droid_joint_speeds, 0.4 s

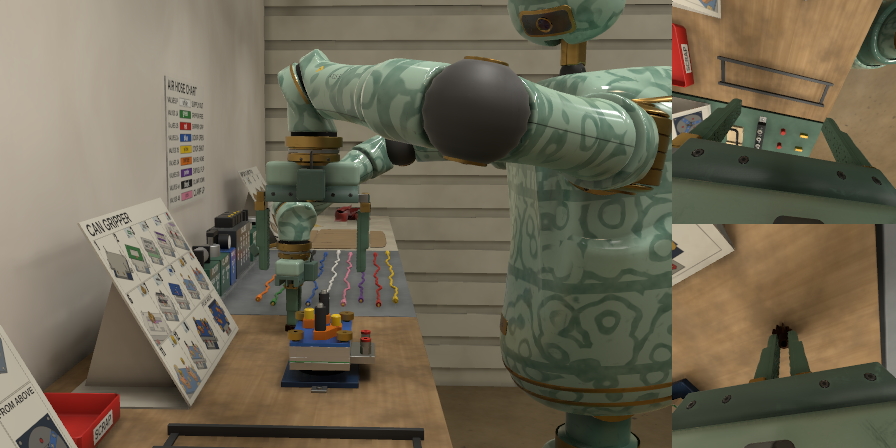R joints 99 41 -120 86 -106 72 -149, 519 -274 28, 1 0 -100, -13 -99 0, 13. L joints 105 56 -88 116 138 -119 13, 423 254 233, 1 1 -100, -100 -3 -1, 108. Torso joints 353. Base. Camera 324 1140 384, 8 -99 -12, -100 -8 0

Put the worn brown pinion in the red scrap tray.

[0.08, 0.03, 0.00, 0.06, 0.01, 0.06, -0.01, 1.00, 0.00, 0.00, 0.00, 0.00, 0.00, 0.00, 0.00, 0.02, 0.000, 0.000, 0.000, 0.000]
